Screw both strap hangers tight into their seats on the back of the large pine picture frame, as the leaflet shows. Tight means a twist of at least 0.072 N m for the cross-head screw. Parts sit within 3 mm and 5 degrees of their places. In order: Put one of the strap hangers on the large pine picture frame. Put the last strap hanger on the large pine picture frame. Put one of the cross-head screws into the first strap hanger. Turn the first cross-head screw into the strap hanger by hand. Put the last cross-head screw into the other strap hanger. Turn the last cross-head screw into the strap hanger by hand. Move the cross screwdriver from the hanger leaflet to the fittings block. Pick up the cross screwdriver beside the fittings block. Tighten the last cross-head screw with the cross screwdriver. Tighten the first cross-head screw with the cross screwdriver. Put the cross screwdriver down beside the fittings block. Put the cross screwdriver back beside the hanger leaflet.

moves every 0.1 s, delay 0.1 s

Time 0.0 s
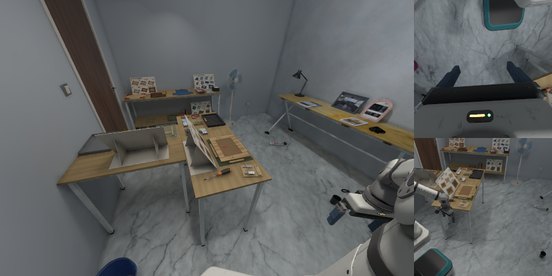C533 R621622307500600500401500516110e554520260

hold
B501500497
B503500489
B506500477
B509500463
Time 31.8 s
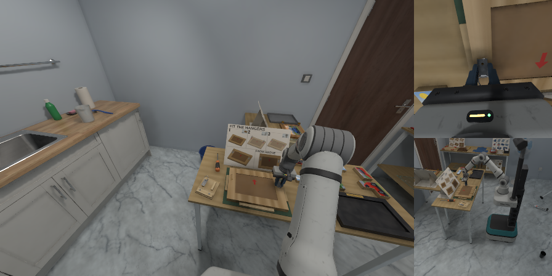C533 R610675387500600500402500520021e580555325

hold
hold
R499501500
hold
R500500500
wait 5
R500500500500500500515
R500500500500500500513
hold
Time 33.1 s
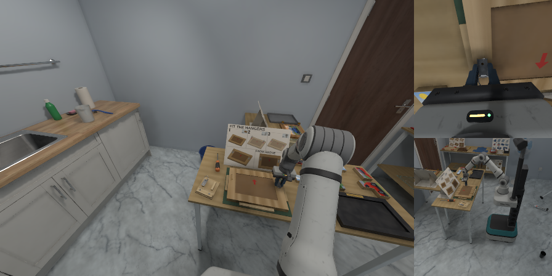C533 R610675387500600500402500520021e580555325

hold
hold
hold
hold
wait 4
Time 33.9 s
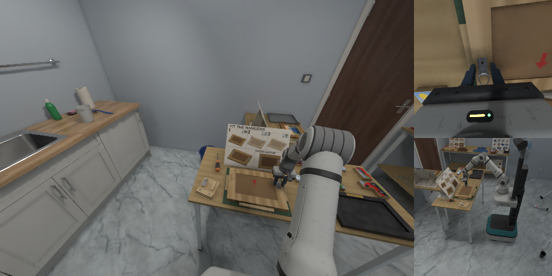C533 R610675387500600500402500520034e580555325

R499501499
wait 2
R500497500500500500500
R501493500
R501486500
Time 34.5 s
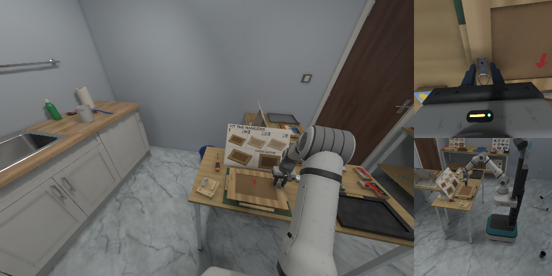C533 R610675387500600500402500520034e580554324

R499482499500500500504
R493482501
R486486502500501500500
R478491502500502500500
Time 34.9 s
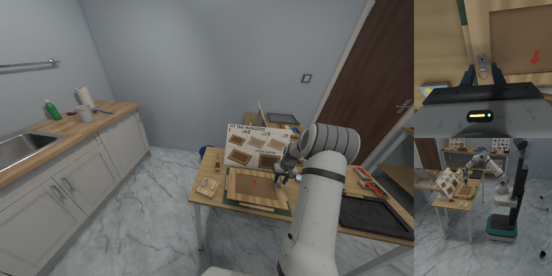C533 R609668387500600500402500520038e577550322

R474494502500502500500
R471496502500502500500
R470497501500502500500
R470497500500502500505
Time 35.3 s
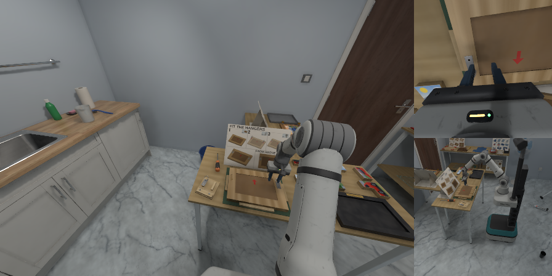C533 R598666388500600500403500523038e571547321

R471496500500502500503
R475497500
R479498500500501501500
R484499501500501501500
